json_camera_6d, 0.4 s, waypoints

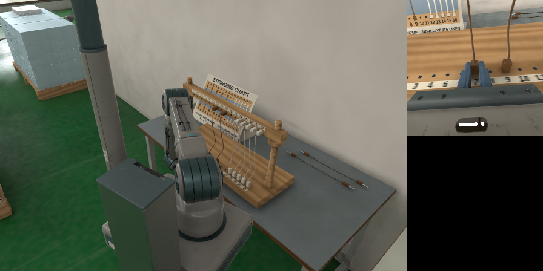R 24 101 1494, 73 -6 68, 64 42 -65, 13. Base. Camera 977, 0 -83 -55
{"arm": {"position": [0.024, 0.101, 1.494], "rotation": [0.250, -0.904, -0.347, 0.636, 0.424, -0.645], "gripper": 0.013}, "base": [0.000, 0.000, 0.000]}

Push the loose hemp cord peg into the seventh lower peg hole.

{"arm": {"position": [0.023, 0.102, 1.495], "rotation": [0.257, -0.905, -0.339, 0.637, 0.423, -0.645], "gripper": 0.000}, "base": [0.000, 0.000, 0.000]}
